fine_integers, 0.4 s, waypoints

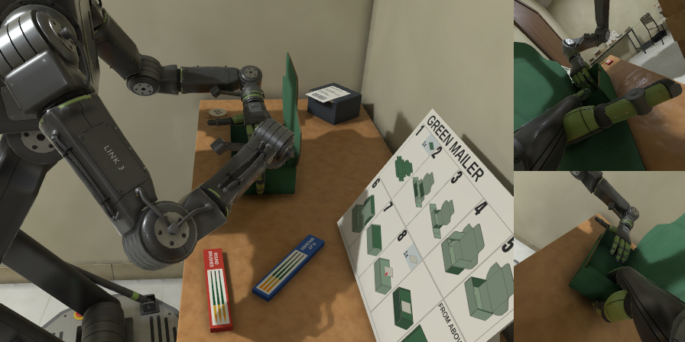R 420 -76 819, 1 6 -100, 21 98 7, 13, tips 16 45 122, 21 72 125, 4 74 125, -12 74 121, -27 74 109. L 455 140 789, -3 -37 -93, 9 92 -37, 96, tips 123 -4 34, 27 -144 97, 4 -154 102, -18 -145 97, -35 -119 90. Base. Camera 188 -946 1422, 21 83 -52, 97 -24 2
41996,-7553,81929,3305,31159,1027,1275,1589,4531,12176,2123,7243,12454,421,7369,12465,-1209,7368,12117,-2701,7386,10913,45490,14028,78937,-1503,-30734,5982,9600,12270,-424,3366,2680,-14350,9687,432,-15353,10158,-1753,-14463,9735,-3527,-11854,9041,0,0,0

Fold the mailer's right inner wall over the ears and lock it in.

42167,-6909,82130,3315,31118,1118,49,1889,6836,11025,2023,5742,12054,421,6718,12265,-1162,6927,12019,-2701,7197,10912,45243,14131,78245,-1453,-30629,5946,9600,12270,-423,3349,2632,-14349,9648,433,-15356,10152,-1747,-14476,9720,-4627,-12089,8644,1,1,2
